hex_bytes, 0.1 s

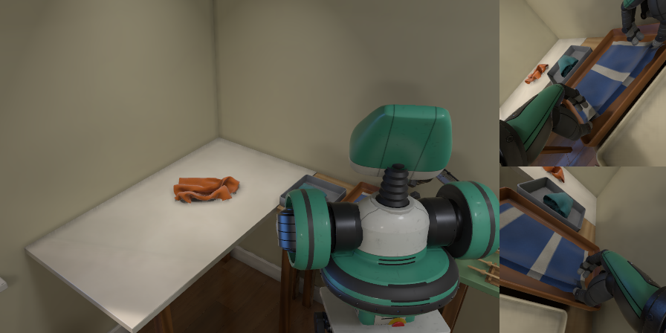R 571 1018 1442, -5 100 6, -69 -7 72, 28, tips 15 25 125, 24 68 126, 6 69 126, -10 40 66, -21 39 60. L 439 1022 1271, -4 100 6, 54 7 -84, 29, tips 15 -25 124, 24 -68 126, 6 -69 125, -10 -40 66, -21 -40 59. Base. Camera 1072, 0 51 86, 100 0 0

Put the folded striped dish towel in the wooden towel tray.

7F97F07E4800800800B4780080080080080080080080080080080080080080080080880F7E4800800800B39800800800800800800800800800800800800800800800800800800
